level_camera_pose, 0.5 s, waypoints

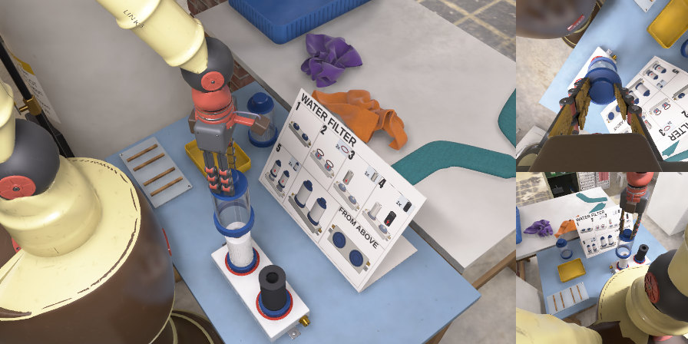R -112 775 596, -1 100 0, 25 0 97, 43. Camera 1134, -5 79 61, 100 6 0
R472694399499600500525500597043

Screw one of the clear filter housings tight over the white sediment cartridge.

R473706396499600500504501600033
